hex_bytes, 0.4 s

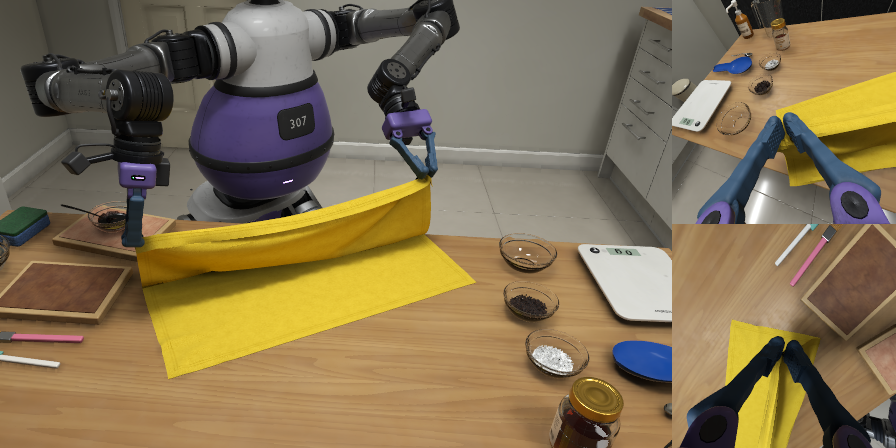R -295 450 679, -14 96 -23, -37 16 91, 2. L 177 437 900, 31 53 -79, -93 0 -36, 2. Camera 1356, 1 53 85, 100 -2 0

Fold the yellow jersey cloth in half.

77D6C8A07800800800F187397D7AA0800800800F3F
